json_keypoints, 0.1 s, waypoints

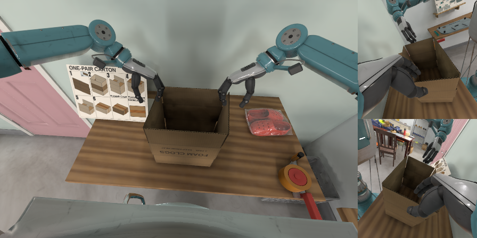R 457 -159 1136, -35 3 -94, 17 98 -3, 41, tips 15 19 124, 21 75 125, 4 75 125. L 457 136 1136, -34 -7 -94, -27 96 3, 42, tips 15 -18 125, 21 -75 126, 4 -75 125. Base. Head 4 54. Camera 98 5 1515, 59 4 -81, 7 -100 0
{"right": {"points": [498.3, -162.4, 1248.3, 451.2, -189.1, 1136.9, 461.9, -128.6, 1134.8], "thumb": [15.0, 18.6, 124.4], "index": [21.5, 75.3, 125.2], "middle": [4.3, 74.8, 125.4]}, "left": {"points": [497.3, 143.5, 1248.9, 448.5, 165.2, 1137.1, 465.0, 106.0, 1135.3], "thumb": [14.9, -18.3, 124.9], "index": [21.2, -74.8, 125.6], "middle": [4.4, -74.9, 125.5]}, "base": [0.0, 0.0, 0.000], "head": [0.070, 0.942]}

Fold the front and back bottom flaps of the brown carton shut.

{"right": {"points": [501.2, -170.2, 1250.6, 450.8, -193.1, 1139.8, 467.0, -133.7, 1137.2], "thumb": [15.0, 18.8, 124.4], "index": [21.4, 75.2, 125.2], "middle": [4.9, 74.3, 125.1]}, "left": {"points": [500.1, 150.7, 1251.2, 448.5, 169.2, 1140.1, 470.1, 111.4, 1137.6], "thumb": [14.8, -17.7, 124.2], "index": [21.4, -75.2, 125.5], "middle": [4.4, -75.0, 125.4]}, "base": [-0.1, 0.0, 0.000], "head": [0.068, 0.943]}
